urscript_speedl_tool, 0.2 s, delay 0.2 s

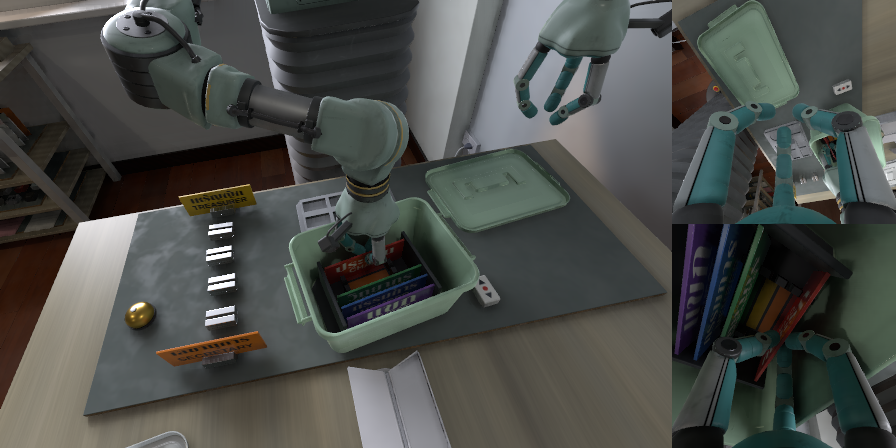R 19 476 336, -1 100 0, -35 0 93, 6, tips 0 -14 146, 8 5 144, -7 5 144. L 295 293 452, 0 100 0, 35 0 -94, 23, tips 0 20 146, 17 -10 146, -17 -10 146. Base. Camera 554, -5 76 64, 100 7 0

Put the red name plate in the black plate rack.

speedl(in_tool([0.002, -0.003, -0.011, 0.00, 0.00, 0.00]), a=5) # right
rq_move(237) # right
set_thumb([0.000, -0.020, -0.003]) # right
set_index([0.017, 0.010, 0.003]) # right
set_middle([-0.019, 0.012, 0.002]) # right
speedl(in_tool([0.000, 0.000, 0.000, 0.00, 0.00, 0.00]), a=5) # left
rq_move(213) # left
set_thumb([0.000, 0.000, 0.000]) # left
set_index([0.000, 0.000, 0.000]) # left
set_middle([0.000, 0.000, 0.000]) # left
set_base([0.000, 0.000, 0.00])
